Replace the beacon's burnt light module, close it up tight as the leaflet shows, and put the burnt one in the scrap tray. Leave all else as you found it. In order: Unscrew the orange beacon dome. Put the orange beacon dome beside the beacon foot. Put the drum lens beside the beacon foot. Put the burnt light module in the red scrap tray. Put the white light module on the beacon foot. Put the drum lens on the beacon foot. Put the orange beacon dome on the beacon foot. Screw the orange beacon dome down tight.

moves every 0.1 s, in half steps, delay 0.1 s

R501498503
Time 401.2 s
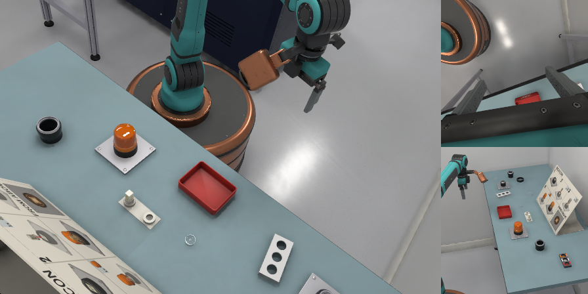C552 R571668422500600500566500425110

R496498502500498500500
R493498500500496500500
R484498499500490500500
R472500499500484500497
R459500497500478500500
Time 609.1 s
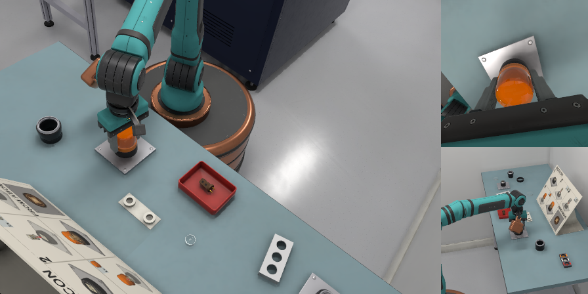C552 R474707404500600500429500429056

hold
hold
hold
hold
R501496503500506500500
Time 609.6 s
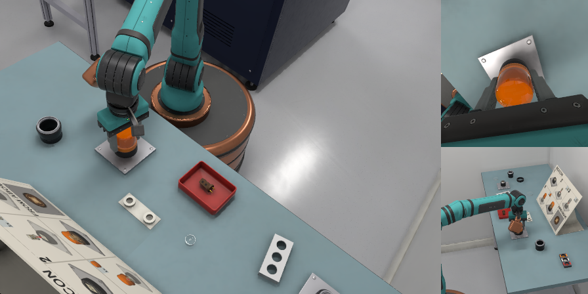C552 R474707404500600500427500432056

R501496503500510500500
hold
hold
hold
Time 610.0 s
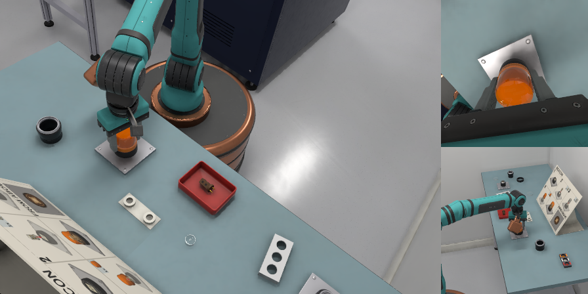C552 R474707404500600500425500434056

hold
R501496503500506500500
R501496503500510500500
hold
hold
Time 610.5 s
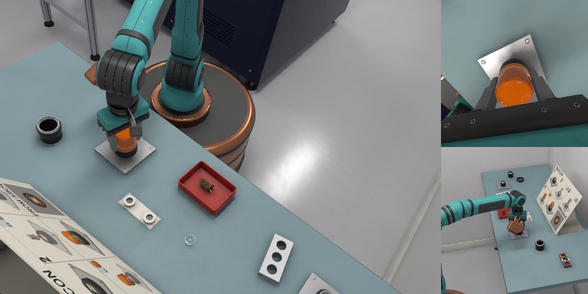C552 R474707404500600500423500436056

hold
hold
R499496502500506500500
R498496503500510500500
hold
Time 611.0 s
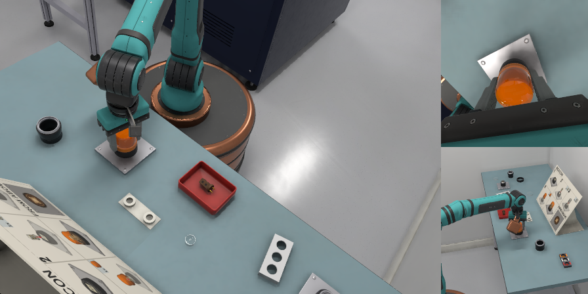C552 R474707404500600500422500438056

hold
hold
hold
R499498504500504500500
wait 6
R501498503500500500500
hold
hold
hold
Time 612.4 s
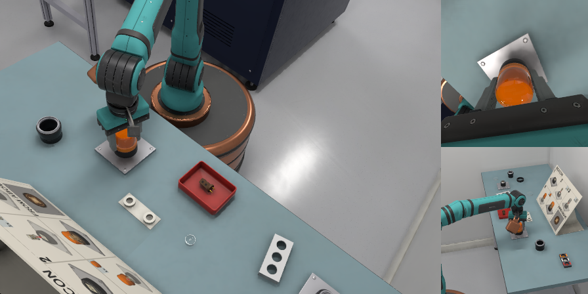C552 R474707404500600500420500440056

R501498503500500500518
hold
hold
hold
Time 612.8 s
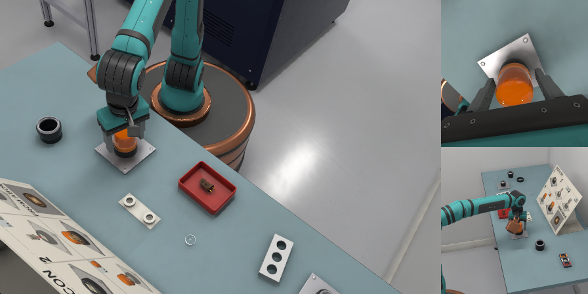C552 R474707404500600500420500440074

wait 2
R501488503500502500500
R501480503
R501466503
R501456503500502500500
R499440504
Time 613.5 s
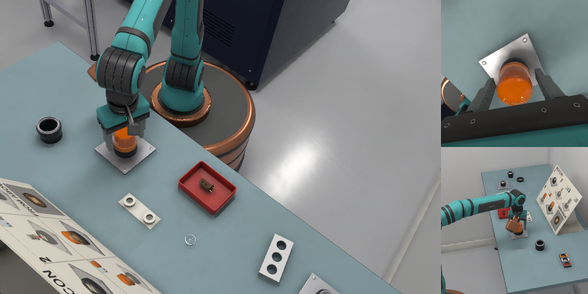C552 R474704404500600500419500441074

R499426504500502500506
R501412506
R508404505500500500508
R528406504
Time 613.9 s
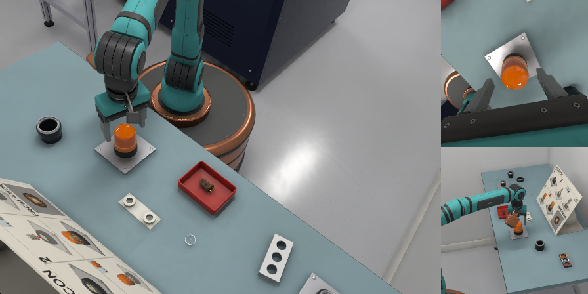C552 R474694404500600501419500442080

R550414504500500500505
R572432504
R582448506498500499505
R592460505
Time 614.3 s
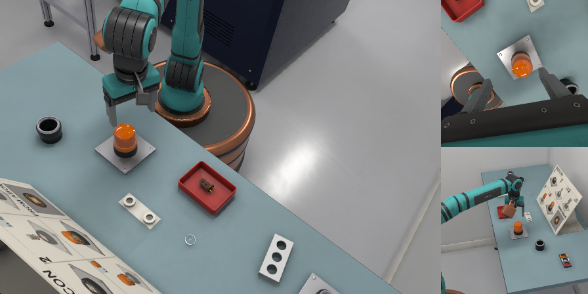C552 R480680404500600501419500442087

R597462506498500499505
R597464506
R589466506
R577472507
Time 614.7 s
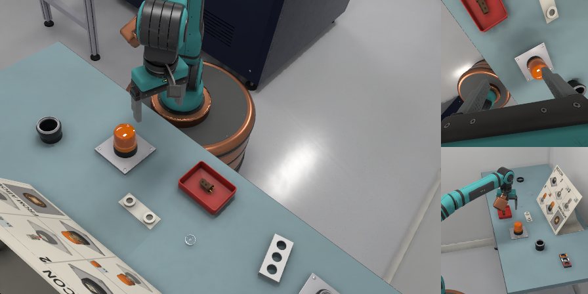C552 R496674404500600500419500442097

R564478508500498500503
R547482509
R532486509
R519490508
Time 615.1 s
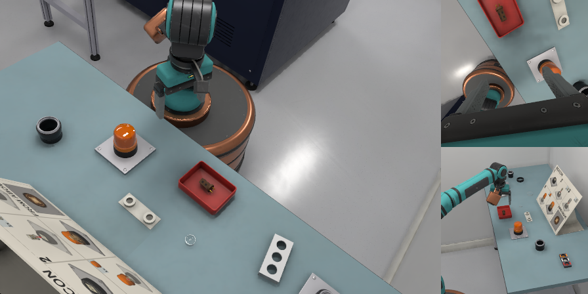C552 R507670405499600500419500441100

hold
hold
hold
hold
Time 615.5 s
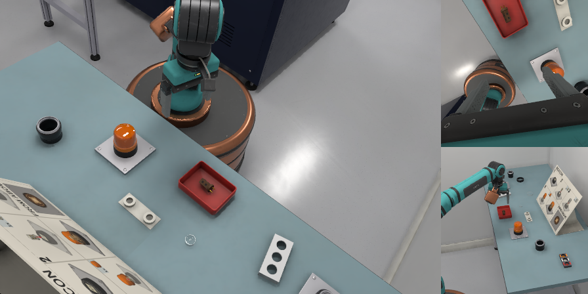C552 R509669406500600500419500441100

hold
hold
hold
hold
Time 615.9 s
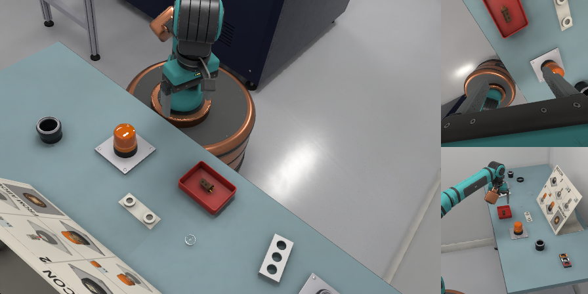C552 R509669406500600500419500441100

hold
hold
hold
hold
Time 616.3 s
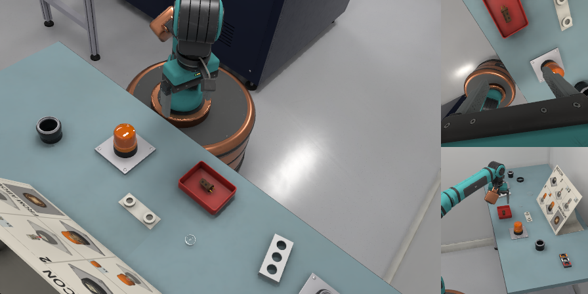C552 R509669406500600500419500441100

done
